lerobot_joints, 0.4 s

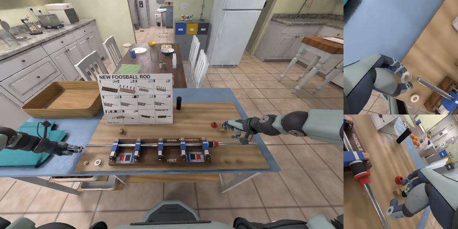R joints 165 42 -6 128 11 0 -53, 441 -290 934, -1 0 -100, 94 35 -1, 24, tips 14 14 91, 14 65 92, 5 36 62, -8 34 55. L joints 144 67 -2 76 35 -61 12, 404 454 879, 2 -95 -31, -17 -31 94, 21, tips 12 -22 104, 20 -57 105, 6 -56 105, -9 -36 47. Torso joints 680. Base. Camera 132 -1 1413, 68 -2 -73, -2 -100 0
{"right_j1.pos": 164.8, "right_j2.pos": 42.4, "right_j3.pos": -5.5, "right_j4.pos": 128.1, "right_j5.pos": 11.4, "right_j6.pos": 0.1, "right_j7.pos": -52.7, "right_grip.pos": 30, "right_thumb_x.pos": 13.8, "right_thumb_y.pos": 13.6, "right_thumb_z.pos": 90.8, "right_index_x.pos": 13.6, "right_index_y.pos": 64.8, "right_index_z.pos": 91.5, "right_middle_x.pos": 5.3, "right_middle_y.pos": 36.4, "right_middle_z.pos": 62.1, "right_ring_x.pos": -8.4, "right_ring_y.pos": 33.7, "right_ring_z.pos": 55.4, "left_j1.pos": 143.6, "left_j2.pos": 66.5, "left_j3.pos": -2.3, "left_j4.pos": 76.5, "left_j5.pos": 35.1, "left_j6.pos": -61.0, "left_j7.pos": 11.6, "left_grip.pos": 27, "left_thumb_x.pos": 12.3, "left_thumb_y.pos": -22.1, "left_thumb_z.pos": 104.0, "left_index_x.pos": 19.8, "left_index_y.pos": -56.6, "left_index_z.pos": 105.1, "left_middle_x.pos": 5.6, "left_middle_y.pos": -55.6, "left_middle_z.pos": 104.7, "left_ring_x.pos": -8.7, "left_ring_y.pos": -36.3, "left_ring_z.pos": 46.9, "t1.pos": 679.9, "forward.pos": 0.0, "left.pos": 0.0, "turn_left.pos": 0.0}

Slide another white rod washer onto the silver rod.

{"right_j1.pos": 164.8, "right_j2.pos": 42.4, "right_j3.pos": -5.6, "right_j4.pos": 128.1, "right_j5.pos": 11.4, "right_j6.pos": 0.1, "right_j7.pos": -52.7, "right_grip.pos": 30, "right_thumb_x.pos": 13.7, "right_thumb_y.pos": 13.7, "right_thumb_z.pos": 90.8, "right_index_x.pos": 13.6, "right_index_y.pos": 64.8, "right_index_z.pos": 91.5, "right_middle_x.pos": 5.3, "right_middle_y.pos": 36.1, "right_middle_z.pos": 62.4, "right_ring_x.pos": -8.4, "right_ring_y.pos": 33.7, "right_ring_z.pos": 55.5, "left_j1.pos": 120.4, "left_j2.pos": 78.3, "left_j3.pos": 19.6, "left_j4.pos": 66.0, "left_j5.pos": 12.9, "left_j6.pos": -74.6, "left_j7.pos": 15.4, "left_grip.pos": 8, "left_thumb_x.pos": 14.2, "left_thumb_y.pos": -32.2, "left_thumb_z.pos": 101.8, "left_index_x.pos": 19.0, "left_index_y.pos": -51.1, "left_index_z.pos": 103.5, "left_middle_x.pos": 5.6, "left_middle_y.pos": -51.9, "left_middle_z.pos": 103.6, "left_ring_x.pos": -8.6, "left_ring_y.pos": -35.5, "left_ring_z.pos": 47.3, "t1.pos": 680.0, "forward.pos": 0.0, "left.pos": 0.1, "turn_left.pos": 0.0}
